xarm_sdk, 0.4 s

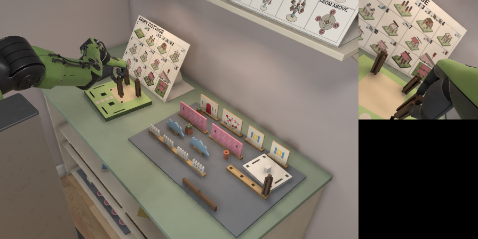R 431 -676 969, -3 -2 -100, -20 -98 3, 6, tips 16 31 124, 16 58 125, 7 46 63, -10 43 56. Base. Camera -725 57 1859, 55 -53 -64, -69 -72 1
arm.set_servo_cartesian([431.2, -676.3, 969.1, 178.6, 1.4, -11.4])
arm.set_gripper_position(49)
arm.move_thumb(15.6, 31.3, 124.0)
arm.move_index(15.7, 58.1, 125.4)
arm.move_middle(6.6, 45.6, 62.8)
arm.move_ring(-10.0, 43.3, 55.8)
base.move(0.0, 0.0, 0.0)

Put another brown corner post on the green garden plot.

arm.set_servo_cartesian([429.7, -676.9, 952.5, 179.0, 0.5, -11.0])
arm.set_gripper_position(0)
arm.move_thumb(18.1, 50.1, 117.9)
arm.move_index(18.9, 40.3, 118.1)
arm.move_middle(6.5, 45.6, 62.6)
arm.move_ring(-10.0, 43.4, 55.8)
